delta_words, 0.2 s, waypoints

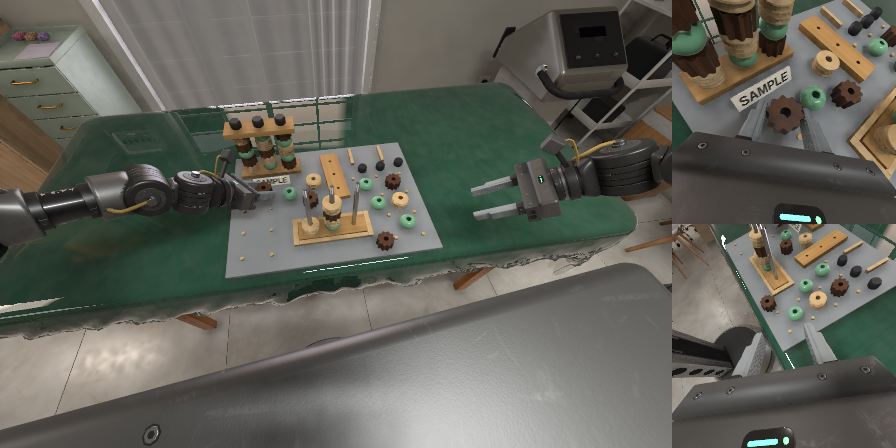R 306 421 322, -75 65 16, 20 -1 98, 54. L -203 541 460, 49 64 59, 77 0 -64, 45. Camera 595, 0 84 54, 100 0 0

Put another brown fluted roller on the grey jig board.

R right 0 L down 13 near 1 tipaway 0 close 3
